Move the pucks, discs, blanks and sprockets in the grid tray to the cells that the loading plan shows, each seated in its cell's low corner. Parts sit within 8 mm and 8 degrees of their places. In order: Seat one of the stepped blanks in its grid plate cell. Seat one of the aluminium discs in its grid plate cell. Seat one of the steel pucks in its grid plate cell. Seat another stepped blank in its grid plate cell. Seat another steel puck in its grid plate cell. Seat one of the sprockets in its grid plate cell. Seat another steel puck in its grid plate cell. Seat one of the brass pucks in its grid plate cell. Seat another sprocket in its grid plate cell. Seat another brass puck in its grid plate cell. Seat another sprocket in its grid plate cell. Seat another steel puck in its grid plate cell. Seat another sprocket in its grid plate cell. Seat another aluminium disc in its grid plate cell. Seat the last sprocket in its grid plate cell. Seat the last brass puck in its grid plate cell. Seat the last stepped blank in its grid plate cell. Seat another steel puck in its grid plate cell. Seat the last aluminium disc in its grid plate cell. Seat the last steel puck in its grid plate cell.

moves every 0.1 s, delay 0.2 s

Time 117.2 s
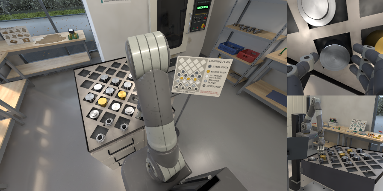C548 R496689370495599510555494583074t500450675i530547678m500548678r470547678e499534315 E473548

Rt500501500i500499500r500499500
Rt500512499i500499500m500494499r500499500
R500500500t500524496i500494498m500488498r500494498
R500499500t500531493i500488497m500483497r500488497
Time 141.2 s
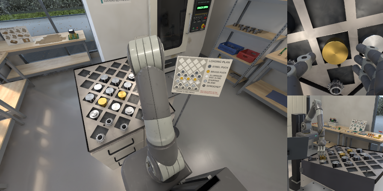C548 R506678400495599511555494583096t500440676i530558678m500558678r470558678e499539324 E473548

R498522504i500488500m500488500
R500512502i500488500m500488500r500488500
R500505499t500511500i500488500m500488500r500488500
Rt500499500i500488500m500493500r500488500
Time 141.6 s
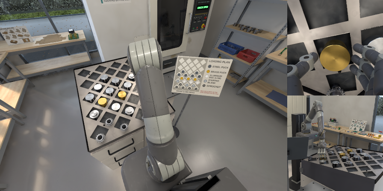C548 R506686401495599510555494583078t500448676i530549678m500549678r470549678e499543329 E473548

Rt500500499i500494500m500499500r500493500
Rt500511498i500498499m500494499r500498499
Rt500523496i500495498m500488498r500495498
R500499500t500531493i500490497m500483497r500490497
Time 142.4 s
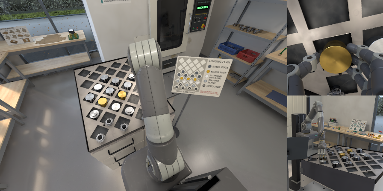C548 R505687401495599511555494583069t500454675i530535677m500546678r470535677e498543329 E473548

R501479501
R500470501t500531492m500479496
R499465501
R495459509
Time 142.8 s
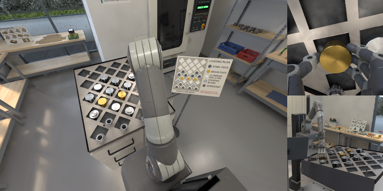C548 R506683401495599510555494583069t500454676i530535678m500546678r470535677e499542327 E473548

R490464519
R485475531
R480484537
R478487541
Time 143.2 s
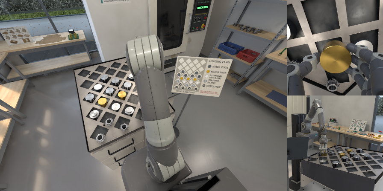C548 R502669409495599510555494583069t500455676i530535678m500546678r470535677e497540324 E473548

R479488540
R480488539
R481489538
R484496531
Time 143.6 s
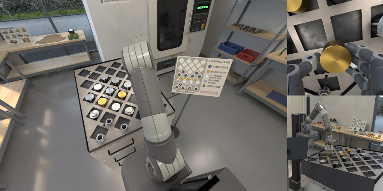C548 R493666425495599510555495583069t500455676i530535678m500546678r470535677e493547331 E473548

R488504522
R494512512
R498517505
R500518501
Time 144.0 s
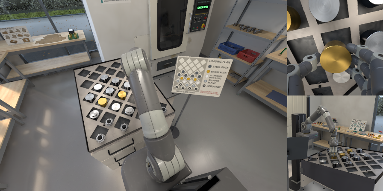C548 R486670438495599510555495583069t500455676i530535678m500546678r470535677e490558342 E473548

R500514500
R502509497
R503504494
R503500494
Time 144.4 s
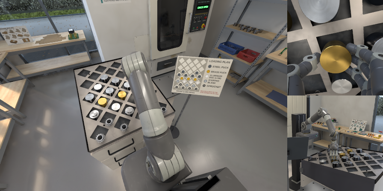C548 R486679438495599510555495583069t500455676i530535678m500546678r470535677e489562344 E473548

R501498496
hold
hold
R500502498t500523495i500491498m500484498r500491498
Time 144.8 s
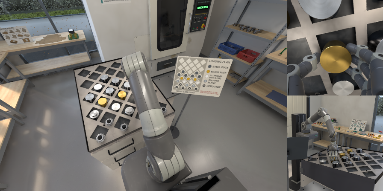C548 R487681437495599511555493583069t500455676i530535677m500546678r470535677e489561345 E473548

R500501498t500508499i500497500m500494500r500497500
Rt500499500i500501500m500501500r500501500
R501497498t500498500i500502500m500502500r500502500
R501487497t500497500i500503500m500503500r500503500
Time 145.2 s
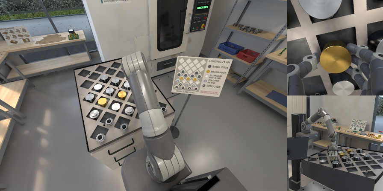C548 R487682437495599512555493583071t500453676i530536678m500548678r470536678e489561345 E473548

R501477498t500496500i500503500m500503500r500504500
R496473506501502502500t500488500i500519500m500511500r500516500
R491476518502504503500t500486500i500522500m500513500r500520500
R486483530503507504500t500490500i500517500m500508500
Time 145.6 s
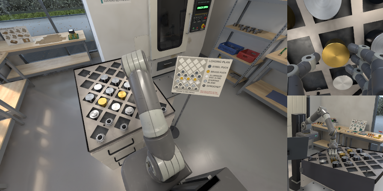C548 R486673438494599512556493583081t500448676i530543678m500553679r470543678e490558343 E473548

R482490537504508505500i500507500m500501500
R480493540505508506500
R479494540505509506500
R480495540506509506500r500501500
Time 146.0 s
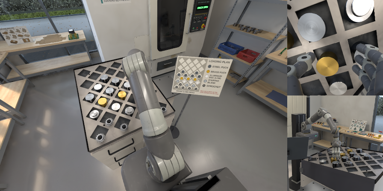C548 R479667453488598518566494575098t500439676i530559678m500560679r470558678e489565348 E473548

R480495540507509506500
R480494540507509505500m500500499
R480495539507508505500
R483501532506506504500
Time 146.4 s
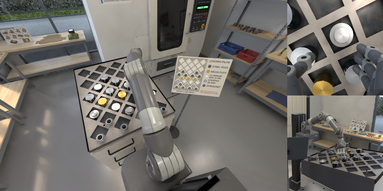C548 R470664471484595528576493565097t500439676i530559678m500559678r470559678e488578356 E473548

R489506523504505503500
R495505512
hold
hold
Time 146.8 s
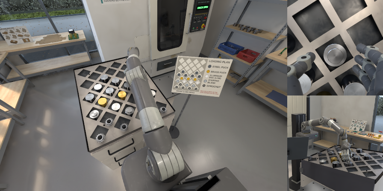C548 R465666481483593533581494559098t500439676i530559678m500559678r470559678e489588360 E473548

hold
R499516503t500504500i500496500m500495500r500495500
R499531504t500512500i500488500m500487500r500487500
R499529504i500488500m500487500
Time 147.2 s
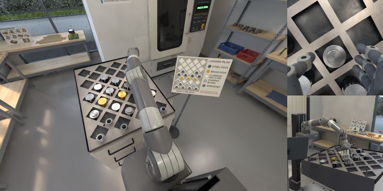C548 R464668482482592534581493559096t500439676i530559678m500559678r470558678e489590361 E473548

R499516502i500488500m500488500r500488500
R500506500t500508500i500488500m500488500r500488500
Rt500511500i500488500m500500501r500488500
Rt500512500i500495500m500502500r500495500
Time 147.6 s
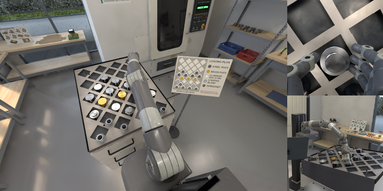C548 R464677483483592535581493559072t500450676i530544678m500545678r470543678e489595363 E473548

Rt500499500i500495500r500501500
Rt500509498i500496499m500491499r500493499
R501500501t500520496i500491498m500484498r500485498
R500498501t500530492i500487496m500481497r500481496
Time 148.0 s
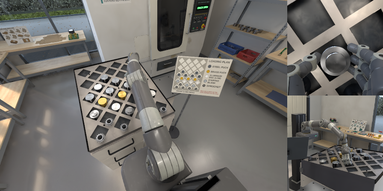C548 R464677483482592534581493559071t500453676i530537678m500548678r470542678e489595363 E473548

R500493500i500490497
R501486500t500530492i500492499m500479497r500480496
R501473500t500530492i500497500
R501460498i500499500r500479495
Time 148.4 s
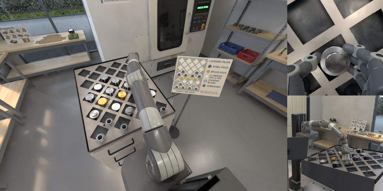C548 R464676482483592534581493559067t500455676i530525675m500546678r470541678e489595362 E473548

R506457487501499500500t500530492i500497499m500480496r500481496
R512467475e492452478
R516481466500498500500e494451474
R518491462e500453474
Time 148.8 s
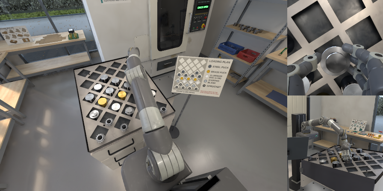C548 R466664479482592535580493559067t500456676i530524675m500546679r470541678e489586359 E473548

R520497459500498499500e505456475
R522499455500497499500
R523501451499497499500
R524501451499497499500
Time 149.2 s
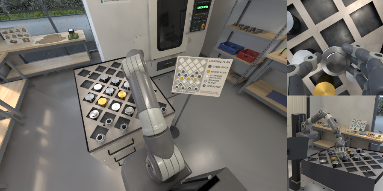C548 R474662463481592535578492562067t500456676i530523675m500546679r470541678e488565347 E473548

R524500452499497500500
R524500452499498500500
R524501452499498499500i500499500r500480496
R523502452499497499500
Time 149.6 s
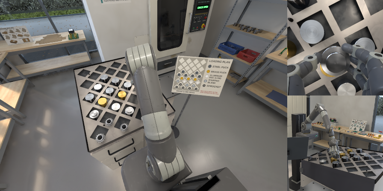C548 R484665442480592534576492565067t500456676i530523675m500546679r470541678e495550336 E473548

R524502452499497500500
R524501452499497500500
R524501452499497499500
R523502452499497499500
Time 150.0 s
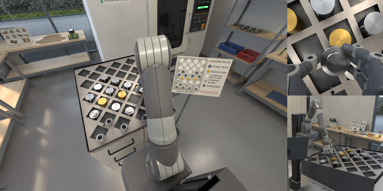C548 R495668421479592534573492568067t500456676i530523675m500546679r470541679e504539325 E473548

R521505456499497500500
R516509467
R510515481499499500500
R503521493
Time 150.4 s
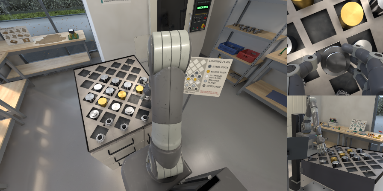C548 R505672400478592533570491571067t500456676i530523675m500546679r470541679e514532315 E473548

R500523500
R500520501
R501515499
R502510495
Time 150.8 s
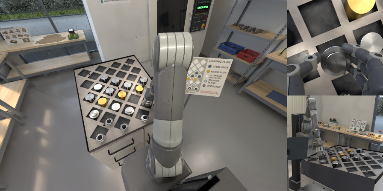C548 R505682399478592532569492572067t500456676i530523675m500546679r470541679e517535320 E473548

R503505494
R502502494
R502500496
hold
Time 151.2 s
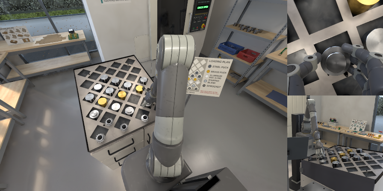C548 R506687398478592532569492572067t500456676i530523675m500546679r470541679e520538325 E473548

hold
R500502498t500518496m500487498r500488498
R500501498t500503500i500499500m500498500r500498500
R500500498t500499500i500501500m500501500r500501500
